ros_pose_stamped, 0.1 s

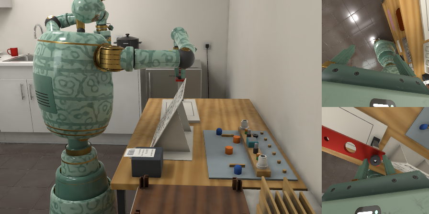R 524 -209 264, 0 0 -100, -17 -99 0, 40. L 394 295 369, 0 0 -100, 0 -100 0, 110. Base. Camera -787 -1381 609, 68 68 -28, 71 -71 -2
right_pose: {position: {x: 0.5238, y: -0.2086, z: 0.2638}, orientation: {x: 0.996, y: -0.085, z: 0.000, w: 0.002}}
right_gripper: {position: 0.0397}
left_pose: {position: {x: 0.3942, y: 0.2950, z: 0.3689}, orientation: {x: 1.000, y: 0.000, z: 0.000, w: 0.002}}
left_gripper: {position: 0.1100}
base: {forward: 0.0000, left: 0.0000, turn_left: 0.000}

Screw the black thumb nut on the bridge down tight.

right_pose: {position: {x: 0.5243, y: -0.2086, z: 0.2633}, orientation: {x: 0.989, y: 0.150, z: 0.000, w: 0.002}}
left_pose: {position: {x: 0.3940, y: 0.2950, z: 0.3688}, orientation: {x: 1.000, y: 0.000, z: 0.000, w: 0.002}}
